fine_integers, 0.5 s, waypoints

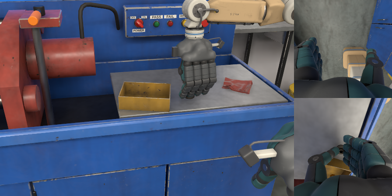R 630 -337 51, -1 8 -100, -18 98 8, 12, tips 0 -26 179, 43 11 183, 14 11 183, -14 12 183, -43 11 183. L 658 243 88, 0 0 -100, 0 -100 0, 156, tips 0 97 180, 43 -93 183, 14 -93 183, -14 -93 183, -43 -93 183. Camera 968 536 495, -18 -87 -46, -98 20 1
62974,-33725,5076,2771,-31217,-1235,1178,0,-2613,17917,4273,1145,18344,1425,1142,18343,-1424,1151,18347,-4273,1142,18343,65801,24277,8771,-31388,3,33,15640,0,9661,18023,4273,-9339,18343,1425,-9339,18343,-1424,-9339,18343,-4273,-9339,18343

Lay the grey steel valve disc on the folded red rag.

47061,-41227,7187,1668,-31290,-1283,0,0,-1793,17745,4273,746,18189,1424,745,18188,-1424,619,18103,-4273,745,18188,65801,24249,8784,-31383,4,36,15640,0,9661,18023,4273,-9339,18343,1424,-9339,18343,-1424,-9339,18343,-4273,-9339,18343
